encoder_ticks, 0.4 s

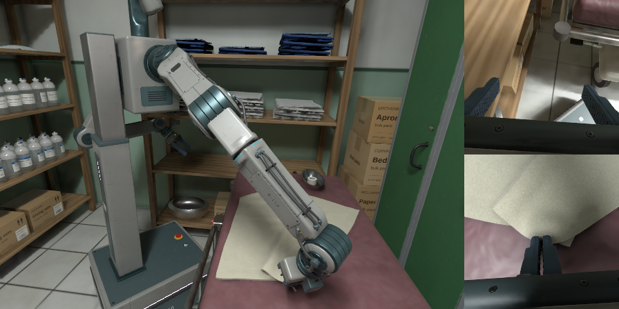R joints -48 71 39 145 -74 -149, 95 -814 699, 19 44 -87, 92 -39 0, 4. L joints -38 0 134 32 -60 -46, 312 145 743, 57 -45 -68, -62 -78 0, 110. Torso joints 707. Camera -334 -1102 1199, 58 74 -33, 79 -61 2
1498,2858,2493,3692,1208,357,4,1616,2051,3567,2410,1368,1528,110,707

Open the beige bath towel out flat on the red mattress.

1375,2989,2555,3724,1237,416,6,1617,2051,3567,2410,1367,1528,110,707
